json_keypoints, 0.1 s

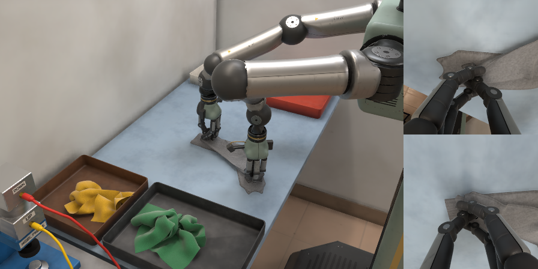R 624 48 29, 0 -1 -100, -100 0 0, 0, tips 0 4 142, 23 -15 138, 0 17 152, -23 -13 140. L 382 184 29, 0 0 -100, 54 -84 0, 0, tips 0 -7 141, 23 16 138, 0 -19 152, -23 16 138. Base. Camera 18 1227 933, 39 -73 -56, -88 -47 0
{"right": {"points": [624.7, 48.2, 149.1, 634.2, 47.6, 29.1, 614.2, 47.5, 29.2], "thumb": [0.0, 4.0, 141.7], "index": [23.0, -15.3, 137.7], "middle": [0.0, 16.6, 151.7], "ring": [-23.0, -12.5, 140.0]}, "left": {"points": [382.5, 184.0, 149.4, 387.5, 175.7, 29.4, 376.7, 192.6, 29.4], "thumb": [0.0, -6.6, 141.0], "index": [23.0, 16.2, 137.7], "middle": [0.0, -18.6, 151.5], "ring": [-23.0, 15.7, 138.1]}, "base": [0.0, 0.0, 0.000]}

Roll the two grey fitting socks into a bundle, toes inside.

{"right": {"points": [628.2, 54.5, 147.5, 638.4, 54.0, 27.5, 618.2, 54.0, 27.5], "thumb": [0.0, 25.0, 125.0], "index": [23.0, -14.8, 138.4], "middle": [0.0, -19.0, 135.2], "ring": [-23.0, -15.9, 137.6]}, "left": {"points": [385.5, 188.8, 147.8, 390.5, 180.7, 27.8, 379.8, 197.6, 27.9], "thumb": [0.0, -25.6, 125.2], "index": [23.0, 15.8, 138.0], "middle": [0.0, 16.4, 135.5], "ring": [-23.0, 15.8, 138.1]}, "base": [0.1, 0.1, 0.000]}
